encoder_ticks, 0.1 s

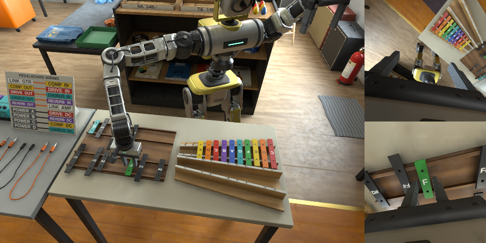R joints 60 90 -86 88 -89 64 26, 325 -554 34, 0 0 -100, -49 -87 0, 32. L joints 147 21 -106 67 -42 115 -130, 384 122 537, 0 0 -100, 0 -100 0, 110. Torso joints 441. Base. Camera 944 -542 852, -67 24 -70, 34 94 0
2733,3077,1071,3047,1038,2780,2347,32,3715,2282,847,2814,1566,3359,573,110,441,0,0,2048

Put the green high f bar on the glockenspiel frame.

2727,3073,1066,3042,1038,2768,2347,32,3715,2282,847,2813,1566,3359,573,110,441,0,0,2048
